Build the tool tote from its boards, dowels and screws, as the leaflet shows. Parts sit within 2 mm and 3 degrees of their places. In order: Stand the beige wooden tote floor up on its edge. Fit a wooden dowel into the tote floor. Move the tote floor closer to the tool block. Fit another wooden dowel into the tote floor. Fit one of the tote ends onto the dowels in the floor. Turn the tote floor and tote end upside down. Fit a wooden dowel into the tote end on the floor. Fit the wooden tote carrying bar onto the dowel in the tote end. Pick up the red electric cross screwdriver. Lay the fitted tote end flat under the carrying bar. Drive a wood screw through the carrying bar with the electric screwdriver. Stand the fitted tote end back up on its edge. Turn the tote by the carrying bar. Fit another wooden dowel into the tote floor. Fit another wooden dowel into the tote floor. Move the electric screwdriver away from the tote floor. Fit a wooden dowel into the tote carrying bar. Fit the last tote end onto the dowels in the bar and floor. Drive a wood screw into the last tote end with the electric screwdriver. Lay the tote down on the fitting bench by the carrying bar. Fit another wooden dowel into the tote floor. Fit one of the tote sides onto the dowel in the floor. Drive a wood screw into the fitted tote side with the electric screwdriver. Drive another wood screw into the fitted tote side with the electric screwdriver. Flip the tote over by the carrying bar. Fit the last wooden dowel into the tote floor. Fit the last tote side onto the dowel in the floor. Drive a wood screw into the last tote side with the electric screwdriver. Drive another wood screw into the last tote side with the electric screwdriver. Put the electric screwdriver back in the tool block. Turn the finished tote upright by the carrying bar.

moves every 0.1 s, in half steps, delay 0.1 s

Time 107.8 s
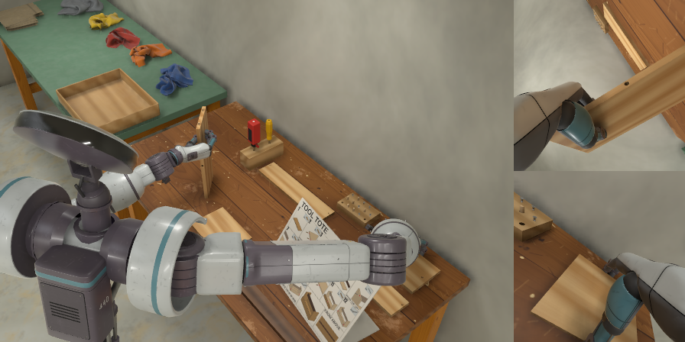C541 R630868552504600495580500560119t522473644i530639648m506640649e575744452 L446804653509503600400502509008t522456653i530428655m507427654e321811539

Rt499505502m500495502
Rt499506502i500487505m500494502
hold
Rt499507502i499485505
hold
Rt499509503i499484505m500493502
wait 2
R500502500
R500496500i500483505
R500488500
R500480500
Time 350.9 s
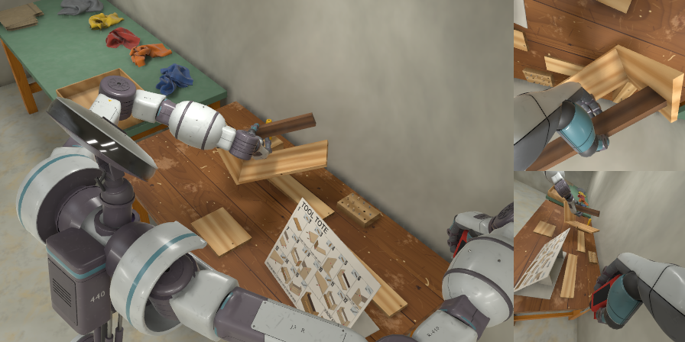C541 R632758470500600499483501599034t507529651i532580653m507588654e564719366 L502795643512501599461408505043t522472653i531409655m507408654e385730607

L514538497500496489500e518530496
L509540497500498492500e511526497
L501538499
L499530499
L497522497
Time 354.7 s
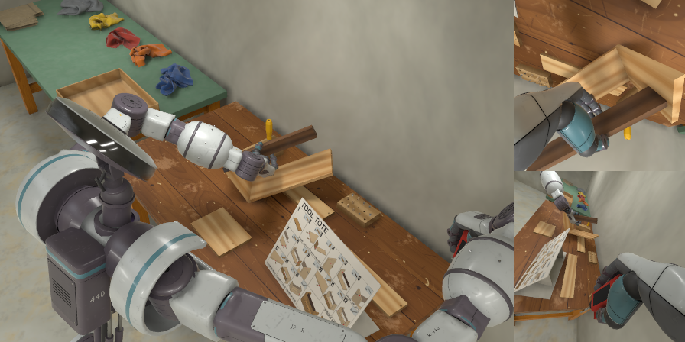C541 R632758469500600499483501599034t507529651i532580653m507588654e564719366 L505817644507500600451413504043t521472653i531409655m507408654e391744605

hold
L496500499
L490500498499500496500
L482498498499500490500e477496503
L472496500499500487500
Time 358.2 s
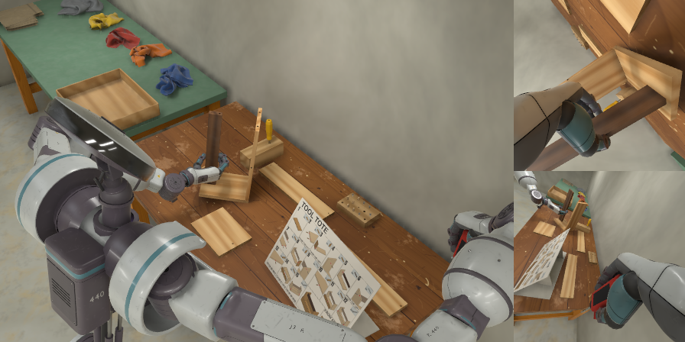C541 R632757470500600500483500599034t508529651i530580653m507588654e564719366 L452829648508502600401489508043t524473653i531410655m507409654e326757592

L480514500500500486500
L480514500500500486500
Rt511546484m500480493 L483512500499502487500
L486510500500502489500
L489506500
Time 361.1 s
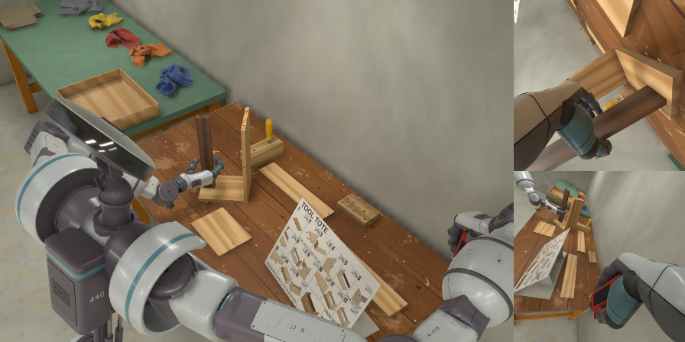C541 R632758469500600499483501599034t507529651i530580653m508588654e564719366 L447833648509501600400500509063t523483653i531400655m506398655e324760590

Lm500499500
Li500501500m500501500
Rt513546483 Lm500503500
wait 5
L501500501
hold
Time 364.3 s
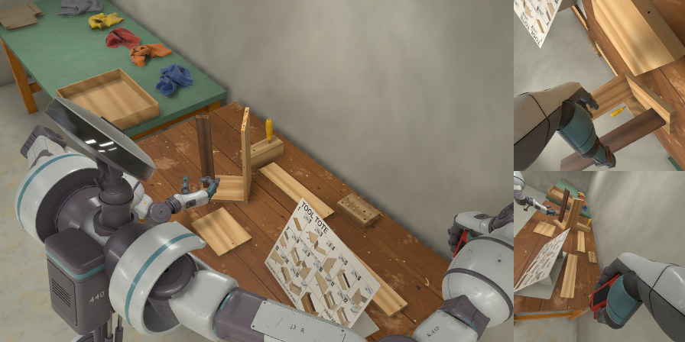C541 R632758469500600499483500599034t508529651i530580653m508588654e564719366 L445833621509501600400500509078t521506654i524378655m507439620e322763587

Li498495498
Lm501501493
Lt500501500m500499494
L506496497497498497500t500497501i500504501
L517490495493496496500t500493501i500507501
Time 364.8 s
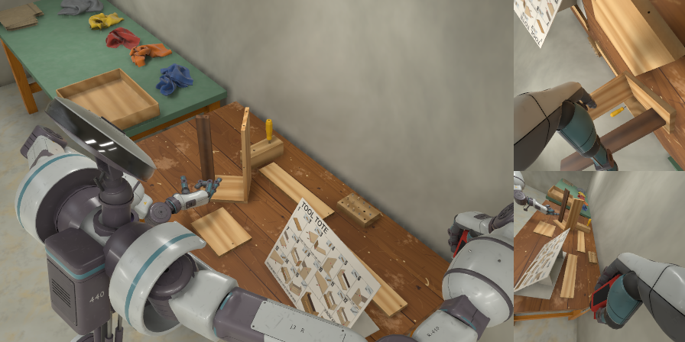C541 R632758469500600499483500599034t508529651i530580653m508588654e564719366 L445833621508501600400500508084t521514652i522373654m508446594e322763587

L531480489486492491500t500490501i500509500
L547470485479488487500t500489500i500508499
L558464480473484484500t500490500
L565460478472482483500t500489500i500506499e552516519
L565460478471482481500t500489500i500508500e561516519
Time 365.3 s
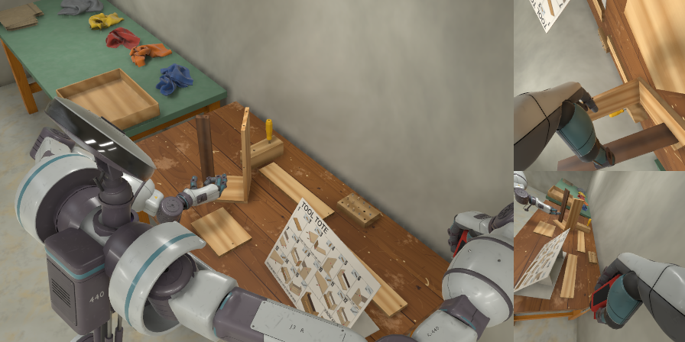C541 R632757469500600499483501599034t508529651i530580653m508588654e564719366 L455827617500517599401511498062t522499653i522387655m508445593e328766589

L567458480471482481500t500490498i500510496
L564458480471482481500t500490492i500511491
L564456480471482481500t502489485i502510485
L565456481468482481500t502489482i502509484e568514515
L567456480468484481500i503509489e570510515
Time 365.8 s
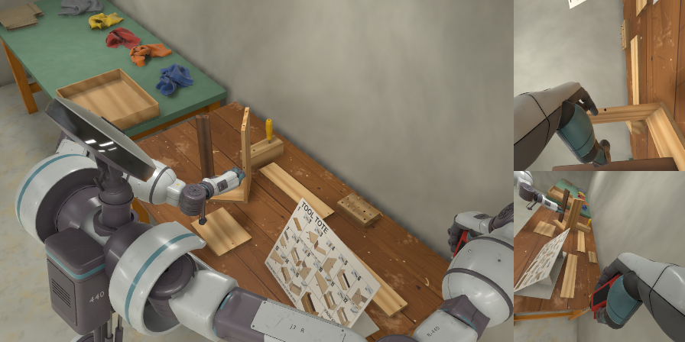C541 R632758469500600499483501599034t508529651i530580653m508588654e564719366 L471818612490543590405523478035t523481643i523404643m508445593e343771593

L565454481469484483500t501494493i502509495e571510512
L562454481471484481500t500493498i501510499e569510508
L561452482469484480500t500490499i501511500e568508507
L561452482468486481500t500492500i500505500
L561450482468486481500t500494500i500505500
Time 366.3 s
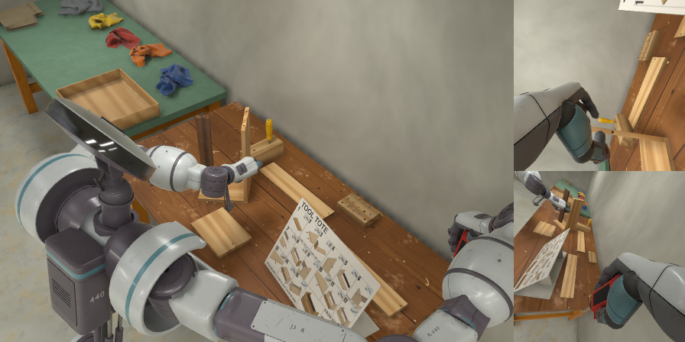C541 R632758469500600499483501599034t508529651i530580653m508588654e564719366 L487807606487568572414529457016t524469633i526419635m508445593e361773596

L562448484468486481500t500493500i500503500
L561450482468488481500t500502499i500504499
L560452484468488481500t501493496i502512495m501500497e562500501
L558448485468488481500t500502500i500501500m501500500e562496501
L558446485466488483500t500498501m500500501
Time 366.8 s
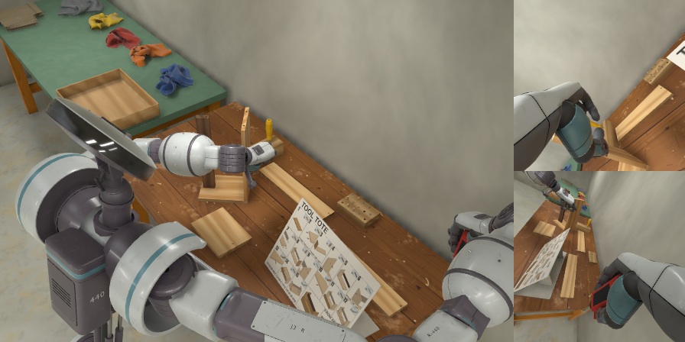C541 R632758469500600499483501599034t508529651i530580653m508588654e564719366 L503796601493588548425527439005t524462631i527428633m509445591e377775596

Rt512547483m499481493 L557442487466490485500t500499502
L554442487465492487500t501494498i501506498m500500499
L551440489465494487500t500499500i500499500m500500501
L544444491466496488500t500500501i500498501
L535452493473498490500t499502502m500500501e537488498
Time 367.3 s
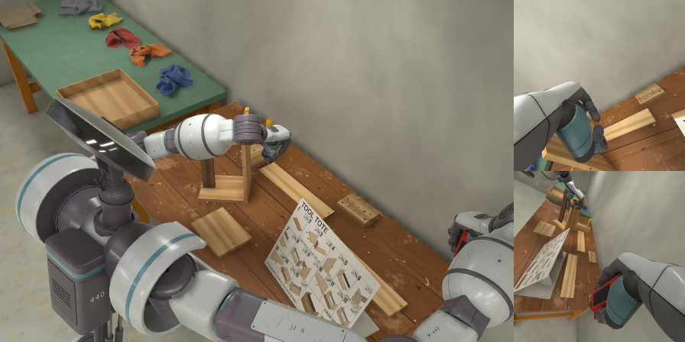C541 R632758469500600499483501599034t507529651i530580653m507588654e564719366 L518782596501598518433514427003t525459632i527427634m509446593e393774596

L526466495482498493500
L514480497490498496500
L504492499
L500498500499500499500
hold
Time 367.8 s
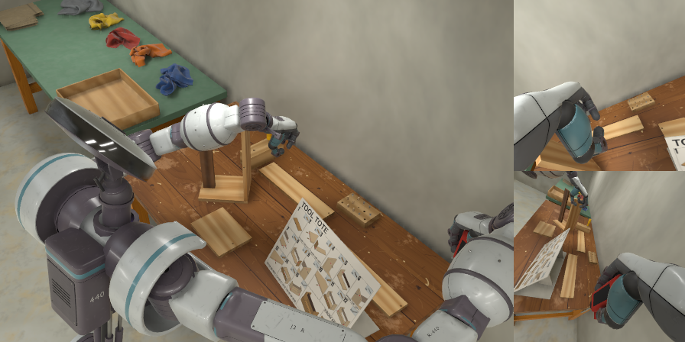C541 R632758469500600499483501599034t507529651i530580653m507588654e564719366 L522775594505600506434508425006t524461634i527423635m509445593e399772595

hold
hold
B500501499
B503505491
B509513476
B515521461
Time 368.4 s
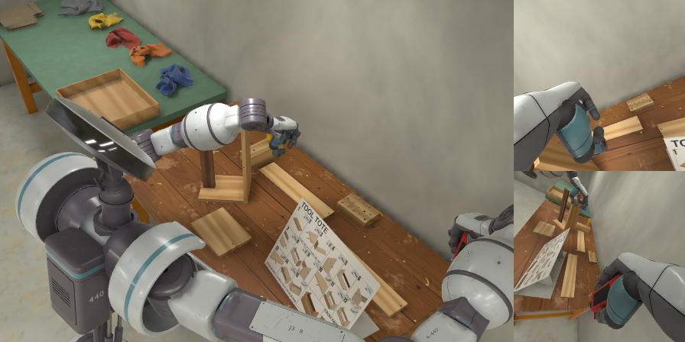C541 R632758467500600499484500599034t507529651i530580653m507588654e563719365 L524775594506600506433508426006t524461634i527423635m509445593e400772596

B518526453
B518525454
B514520464
B507511480
hold
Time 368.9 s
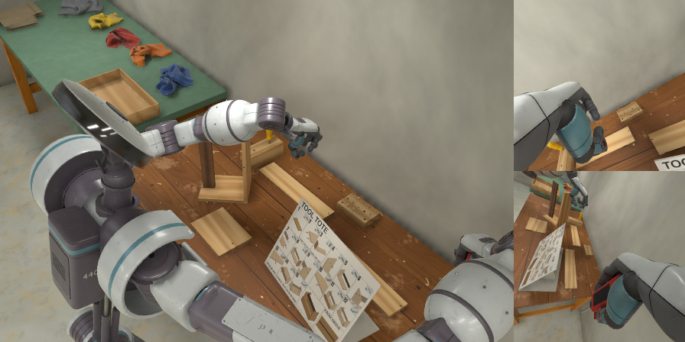C541 R629757450500600499499501600034t507529651i530580653m507588654e546719358 L541776591506600505423508436006t524461634i527423635m509445593e419772609

hold
hold
hold
hold
hold
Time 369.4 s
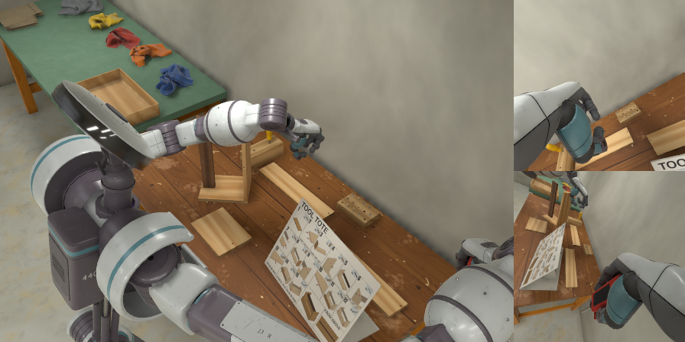C541 R629758448500600500499500600034t507529651i530580653m507588654e545719357 L541775589506600505423508437006t524461634i527423635m509445593e420772610

hold
hold
L512512501
L530528507501500498500
L550550513502502497500
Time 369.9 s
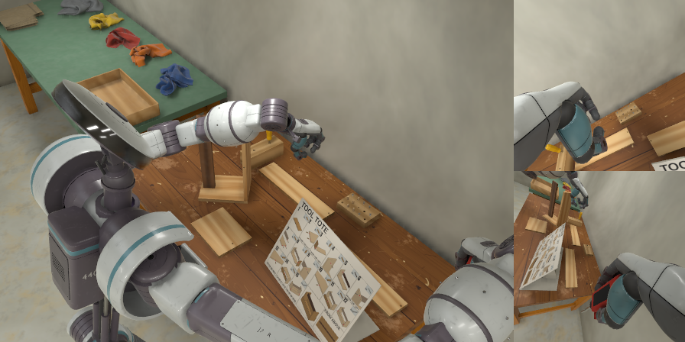C541 R629757448500600500499500600034t507529651i530580653m507588654e545719357 L543777590506600505423508437006t524461634i527423635m509445593e420773610

L565564516
L576576519504502495500
L580578520
L579582521504504495500e530520473
L575584523502506494500e529518474
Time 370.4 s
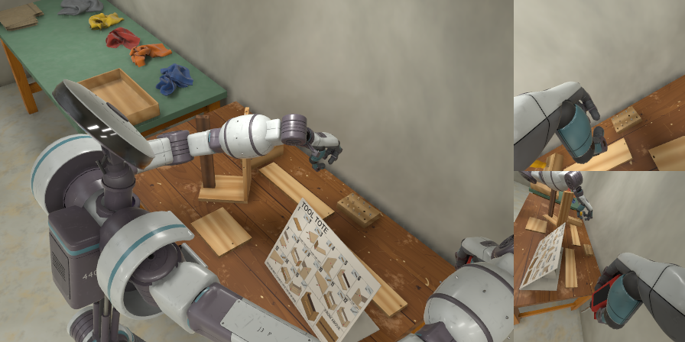C541 R629758449500600499499501600034t507529651i530580653m507588654e545719357 L561794594508599507422510438006t524461634i527423635m509445593e427778604

L573586526502506494500e527518473
L570590530502508497500e530518473
L568590533502510497500e531514471
L564592535502510497500e533514469
L556592539501512498500e531510471
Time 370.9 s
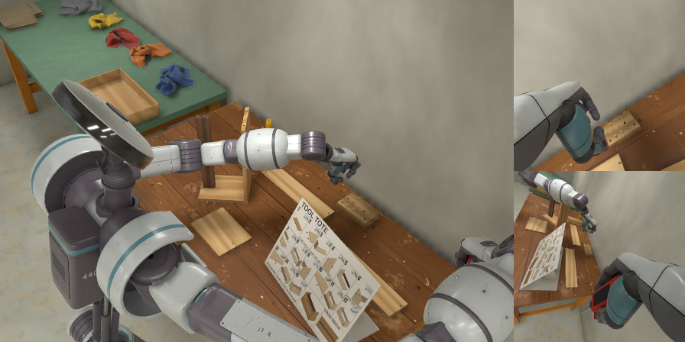C541 R629758449500600499499501600034t507529651i530580653m507588654e545719357 L579817601510599507418512444006t524461634i527423635m509445593e436781597

L548596543499516502500e535504473
L537600550498520503500e533500475
L529600549498520503500e536498472
L518598536499516502500e530506470
L510592520e523514469
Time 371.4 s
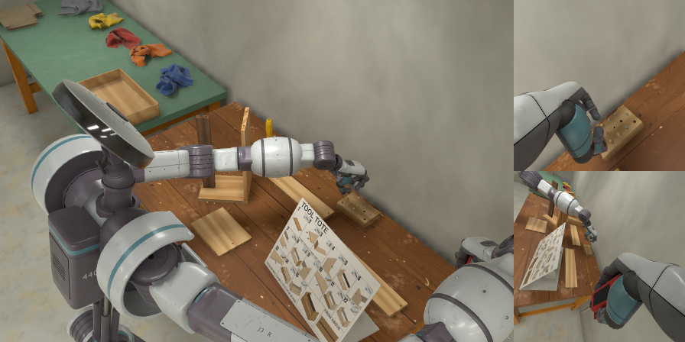C541 R629757449500600499499501600034t507529651i530580653m507588654e545719357 L590842612507600504410508457006t524461634i527423636m509445593e447781589

L501576508501504498500
L500550503
L499522502
hold
L498502499
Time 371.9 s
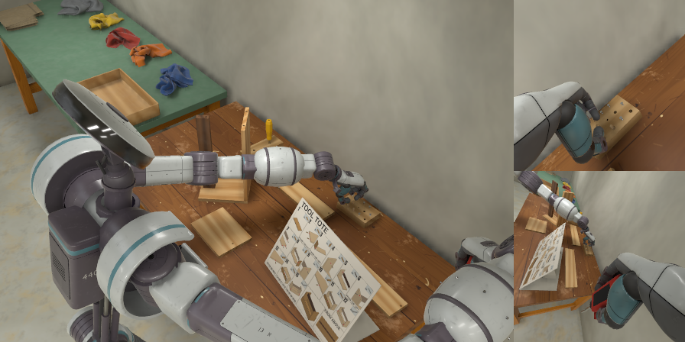C541 R629757449500600500499500600034t507529651i530580653m507588654e545719357 L591856614507600504409508459006t524461634i527423636m509445593e451784583

hold
hold
hold
L506510489
L509520477497500500500
L511532476
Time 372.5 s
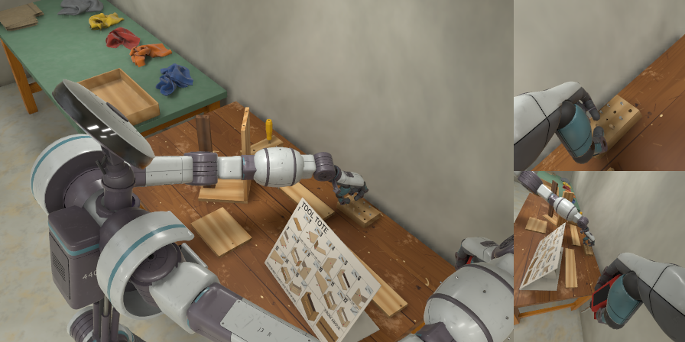C541 R629757449500600500499500600034t507529651i530580653m507588654e545719357 L591856613507600504409508459006t524461634i527423636m509445593e451784583

L507534488
L502534494
L500528497
L499516502
hold
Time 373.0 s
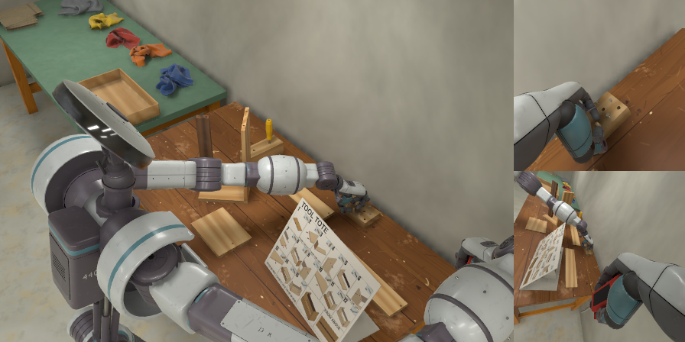C541 R629758449500600499499501600034t507529651i530580653m507588654e545719357 L593865609507600502409507459006t524461634i527423636m509445593e454787578

hold
hold
hold
hold
hold
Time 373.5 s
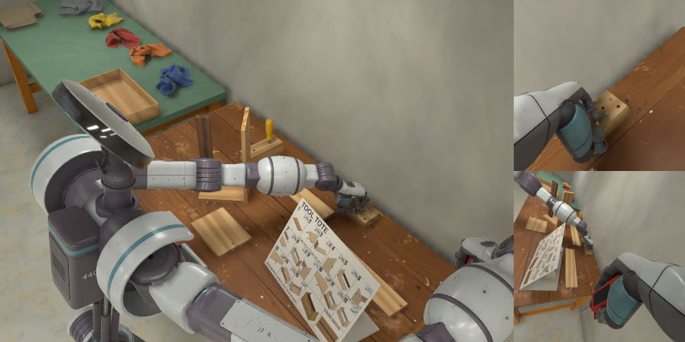C541 R629758449500600500499500600034t507529651i530580653m507588654e545719357 L592865609507600503409508459005t524460633i527423636m509445593e454787578

L500500500
Lt501497500i500502500
Lt500494500i500505500
hold
L500498500i501505500
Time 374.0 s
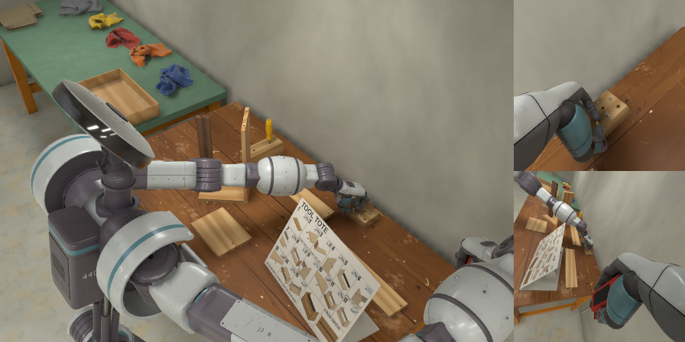C541 R629758449500600500499500600034t507529651i530580653m507588654e545719357 L592865609507600503409507459002t524458633i527425636m509446593e454787578

Lt500497500i501505500
Li500505500
Lt501501499i500501499
Lt501499498i500502498m500500498
Lt501496497i501504497m500501496
